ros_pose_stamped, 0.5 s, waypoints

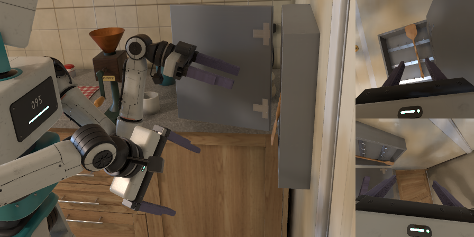R 530 -136 196, 38 66 -65, -32 -56 -76, 128. L 608 179 310, 95 -7 -30, 10 99 8, 72. Camera 716 -878 689, -22 88 -42, 98 21 -7
right_pose: {position: {x: 0.5296, y: -0.1356, z: 0.1956}, orientation: {x: -0.876, y: 0.235, z: -0.108, w: 0.407}}
right_gripper: {position: 0.1277}
left_pose: {position: {x: 0.6080, y: 0.1786, z: 0.3103}, orientation: {x: 0.065, y: 0.804, z: 0.004, w: 0.591}}
left_gripper: {position: 0.0717}

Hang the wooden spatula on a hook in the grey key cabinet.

right_pose: {position: {x: 0.5300, y: -0.1353, z: 0.1953}, orientation: {x: -0.876, y: 0.235, z: -0.109, w: 0.407}}
left_pose: {position: {x: 0.5655, y: 0.1717, z: 0.2987}, orientation: {x: 0.081, y: 0.806, z: 0.025, w: 0.586}}
